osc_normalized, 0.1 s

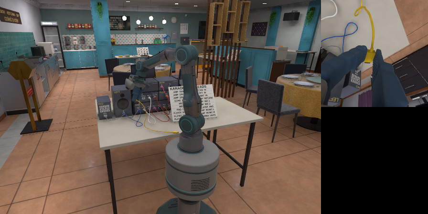R 365 328 1051, -1 28 -96, -71 68 21, 18. Base. Camera -1000 402 1511, 92 -18 -36, -20 -98 -1

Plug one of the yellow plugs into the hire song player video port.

[0.056, -0.069, 0.009, -0.008, 0.001, -0.088, 1.00, 0.000, 0.000, 0.000]
